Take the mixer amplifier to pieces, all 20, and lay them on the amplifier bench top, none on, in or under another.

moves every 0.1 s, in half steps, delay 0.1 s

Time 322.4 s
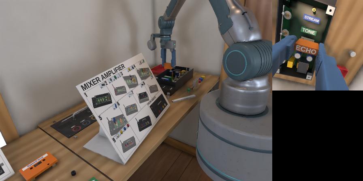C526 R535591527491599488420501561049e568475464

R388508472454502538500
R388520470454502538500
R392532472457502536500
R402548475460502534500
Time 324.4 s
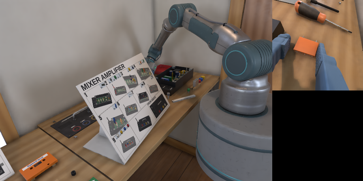C526 R497617519453566441422500562061e556516487

hold
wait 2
R499484498
R499468498501500502497
R502448499
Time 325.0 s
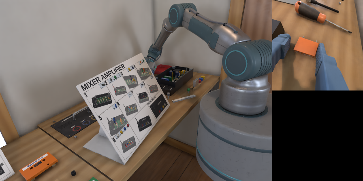C526 R496615519453566441422500562061e556514487

R506432498502500499500
R523422500510500490500
R544420504522500483500
R568430502533498474500
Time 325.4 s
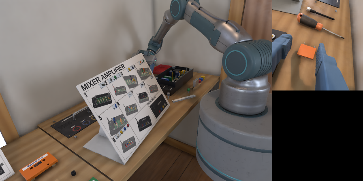C526 R500601520456571445422500563058e559499480

R585448501539496469500
R598468501545496464500
R605484504549498462500
R604502503548498460500
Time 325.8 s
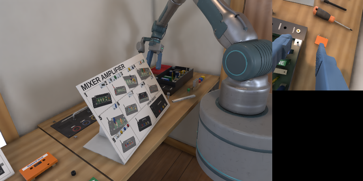C526 R518592521475592469421499561058e565477465

R594518501543496464500
R568530500534496472500
R543532500524498479500
R522530499513500488500
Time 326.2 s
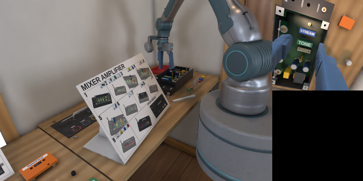C526 R536596521496600496420500560058e567470457

R509524498
R503514498
hold
hold
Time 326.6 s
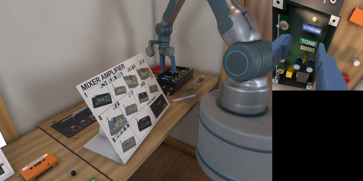C526 R538601522500600500420500560058e566471458

hold
R500520500
R501542502
R501546502
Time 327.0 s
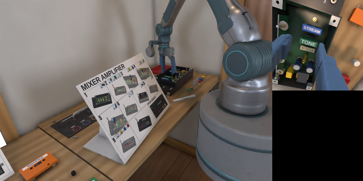C526 R538604522500600499420501560058e565473461

R500532500
R502520499
R500512497
R502508496
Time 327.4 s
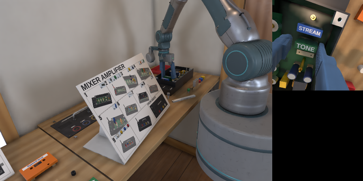C526 R538611522500600499420501560058e564476463

R502504496
hold
hold
R500496497501500502460
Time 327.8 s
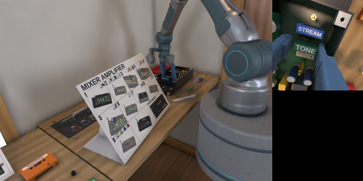C526 R538612522500600500420500560058e563476464

R500496497501500502460
R500498497500500500460
R502498499500500500460
R500498500500500500490
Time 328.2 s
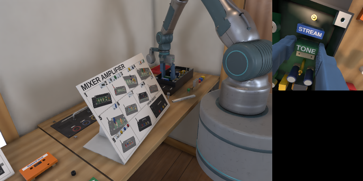C526 R538612522500600500420500560049e564476464

R499498498502500499490
R499498498502500499490
R500496497
R500492497
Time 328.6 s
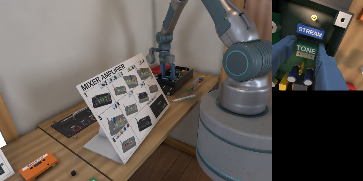C526 R538612522500600500420500560049e564476464

R500486497
R500478497
R499468498
R500462500
